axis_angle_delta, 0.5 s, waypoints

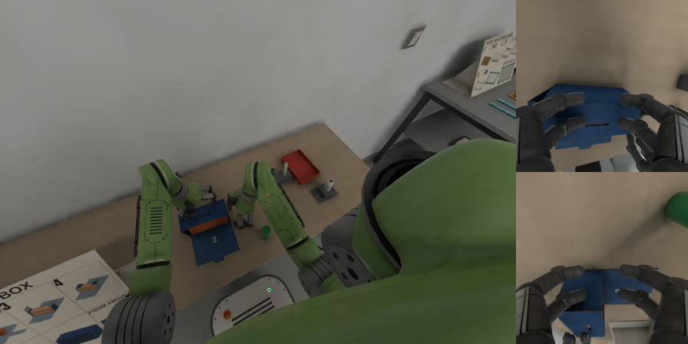R 387 -88 45, 5 33 -94, -99 12 -1, 44, tips 18 -30 131, 18 30 131, -18 30 130, -18 -30 130. L 461 9 84, 1 -26 -96, 3 -96 26, 43, tips 18 30 131, 18 -30 130, -18 -30 131, -18 30 130. Base. Camera 95 -32 756, 50 -25 -83, -45 -89 0

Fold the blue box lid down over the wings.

right position: -7.5 5.3 -2.1; rotation: -0.95 -0.31 -0.04 19.0; gripper: 4.3; thumb: 0.0 0.0 0.0; index: 0.0 0.0 0.0; middle: 0.0 0.0 0.0; ring: 0.0 -0.1 0.0
left position: -0.1 -0.2 -0.5; rotation: -0.97 0.14 0.19 0.8; gripper: 4.5; index: 0.0 0.0 0.0; middle: 0.0 -0.2 0.2; ring: 0.0 0.0 0.0
base: 0.0 0.0 0.0
